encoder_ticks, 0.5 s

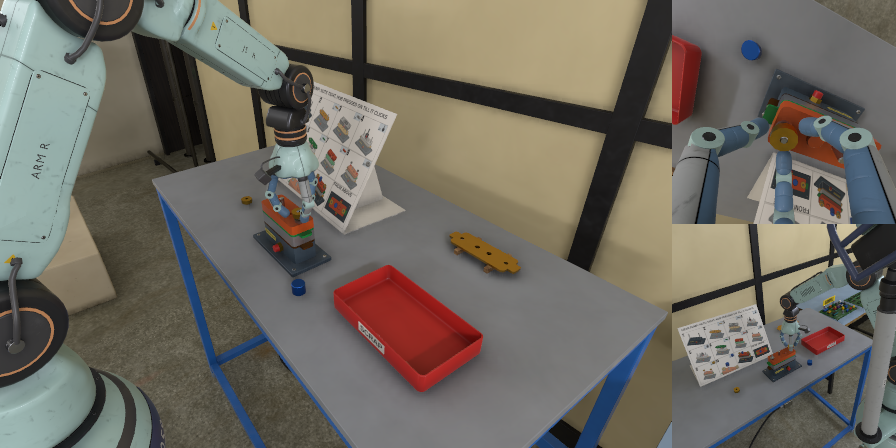R joints -26 22 99 -3 54 -63, 445 216 130, 0 0 -100, -1 100 0, 37, tips 0 -27 146, 23 13 147, -23 13 146. Torso joints 307. Base. Camera 185 -496 568, 37 76 -53, 89 -46 -4
1752,2300,3174,2016,2660,1328,37,0,-27,146,23,13,147,-23,13,146,307,0,0,2048

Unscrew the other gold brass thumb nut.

1751,2300,3174,2013,2661,2110,37,0,-26,147,23,13,147,-23,13,146,307,0,0,2048
